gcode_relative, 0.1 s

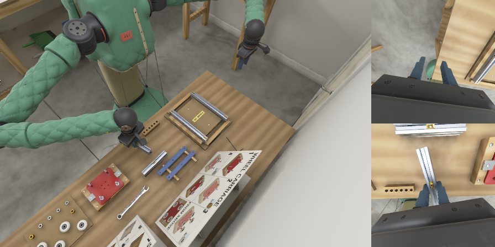R 586 -391 78, 0 -1 -100, 19 -98 1, 20. L 692 269 153, 0 0 -100, -1 -100 0, 40. Base. Camera 1018 -549 974, -32 37 -87, 74 67 2

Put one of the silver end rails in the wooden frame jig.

T1 G91 G1 X-0.2 Y0.3 Z6.2 A0.0 B0.0 C0.0 S11.8
